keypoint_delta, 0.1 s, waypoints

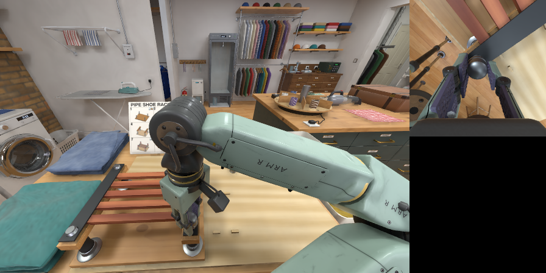R -34 334 177, 0 100 0, 60 0 80, 30. Base. Camera 510, 0 52 85, 100 0 0

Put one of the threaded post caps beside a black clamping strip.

R497508499518500523483499477 B500500500
